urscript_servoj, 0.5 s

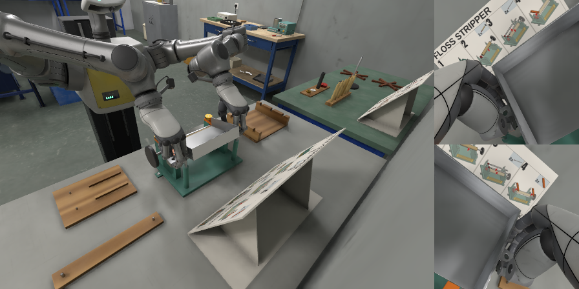R joints 118 50 -105 85 -91 57 -117, 703 -81 167, 4 0 -100, 100 -1 4, 18, tips 16 35 133, 26 69 135, 7 69 135, -11 47 60. L joints 98 58 -81 110 68 -74 78, 704 131 169, 3 0 -100, -100 0 -3, 18, tips 16 -34 134, 25 -69 135, 6 -69 134, -11 -46 60. Torso joints 580. Base. Camera 1074 -295 554, -55 56 -62, 67 74 7
servoj([2.0617, 0.8711, -1.8318, 1.4879, -1.5856, 0.9996, -2.0379]) # right
rq_move(210) # right
set_thumb([0.016, 0.035, 0.133]) # right
set_index([0.026, 0.069, 0.135]) # right
set_middle([0.007, 0.069, 0.135]) # right
set_ring([-0.011, 0.047, 0.060]) # right
servoj([1.7111, 1.0179, -1.4213, 1.9271, 1.1825, -1.2849, 1.3700]) # left
rq_move(210) # left
set_thumb([0.016, -0.034, 0.134]) # left
set_index([0.025, -0.069, 0.135]) # left
set_middle([0.006, -0.069, 0.134]) # left
set_ring([-0.011, -0.046, 0.060]) # left
set_torso([0.580])
set_base([0.000, 0.000, 0.0000])

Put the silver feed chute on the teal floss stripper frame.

servoj([2.0727, 0.7691, -1.8414, 1.4682, -1.6085, 0.9923, -1.9500]) # right
rq_move(246) # right
set_thumb([0.019, 0.060, 0.123]) # right
set_index([0.024, 0.054, 0.131]) # right
set_middle([0.006, 0.059, 0.130]) # right
set_ring([-0.011, 0.046, 0.061]) # right
servoj([1.6524, 1.1188, -1.4201, 1.9868, 1.1423, -1.2399, 1.3396]) # left
rq_move(247) # left
set_thumb([0.016, -0.060, 0.124]) # left
set_index([0.024, -0.056, 0.131]) # left
set_middle([0.006, -0.057, 0.130]) # left
set_ring([-0.011, -0.045, 0.061]) # left
set_base([0.000, 0.000, -0.0001])
